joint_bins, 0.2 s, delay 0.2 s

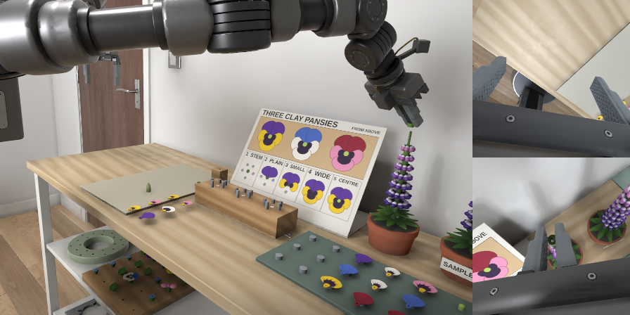R joints 107 62 -100 41 -53 -7 -81, 646 -800 308, 61 -39 -69, -54 -84 0, 11. L joints 125 18 -120 82 -78 35 168, 583 213 316, 0 0 -100, 34 -94 0, 110. Torso joints 709. Base. Camera -183 -893 399, 81 53 -26, 56 -82 6

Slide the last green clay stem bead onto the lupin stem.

127 126 128 123 129 130 127 17 128 127 128 127 128 128 128 255 128 128 128 128
